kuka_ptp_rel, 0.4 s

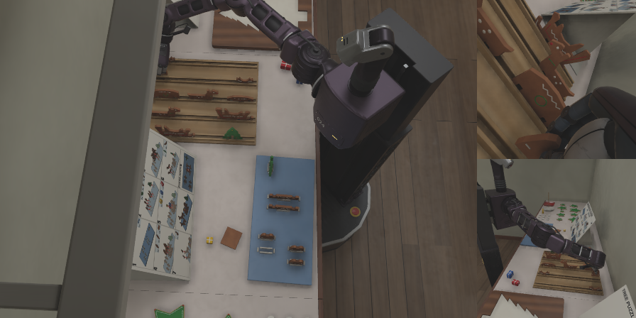R joints 100 93 -126 61 146 -57 -112, 354 -581 79, 22 -17 -96, 62 78 0, 4, tips 13 32 104, 19 48 105, 5 49 105, -8 34 49, -18 33 45. Torso joints 654. Base. Camera 684 295 1485, -23 -29 -93, -80 61 0

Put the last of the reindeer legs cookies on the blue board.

PTP_REL {A1 0.83, A2 2.22, A3 3.08, A4 4.63, A5 -5.53, A6 0.59, A7 4.78}
GRIP(0.0)
SET_thumb({thumb_x -0.2, thumb_y 2.1, thumb_z -0.7})
SET_ring({ring_x -0.9, ring_y 1.2, ring_z -1.0})
SET_little({little_x -0.4, little_y 1.2, little_z -1.1})
